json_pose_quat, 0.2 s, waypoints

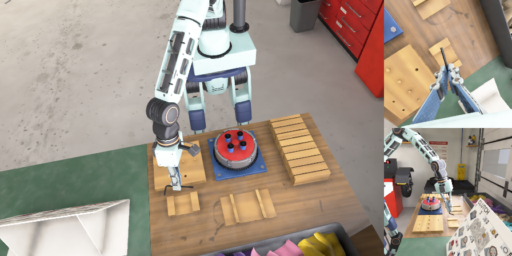R 599 -233 115, 25 -6 -97, 93 -25 26, 4. Base. Camera 1023 -134 903, -63 -2 -77, 13 98 -13
{"arm": {"position": [0.599, -0.233, 0.115], "rotation": [0.100, 0.787, 0.603, 0.083], "gripper": 0.004}, "base": [0.000, 0.000, 0.000]}

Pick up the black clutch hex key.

{"arm": {"position": [0.591, -0.225, 0.140], "rotation": [0.069, 0.845, 0.528, 0.044], "gripper": 0.000}}
